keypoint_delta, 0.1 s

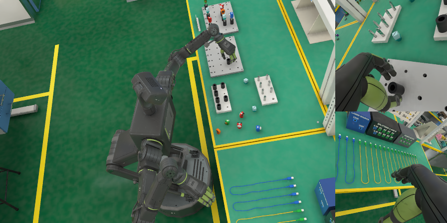R -128 1418 495, 0 100 0, 88 0 -48, 96, tips 15 -12 123, 21 106 124, 4 106 125, -13 107 122, -28 104 102. L 68 1689 1446, 0 100 0, -76 0 64, 37, tips 15 -21 124, 24 -73 125, 7 -73 125, -10 -40 64, -22 -40 58. Camera 1750, -16 83 54, 98 19 0

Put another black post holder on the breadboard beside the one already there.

R500500500500500499500500499 L490482462499500500499500500t500500500i500500500m500500500r500500502l501500501
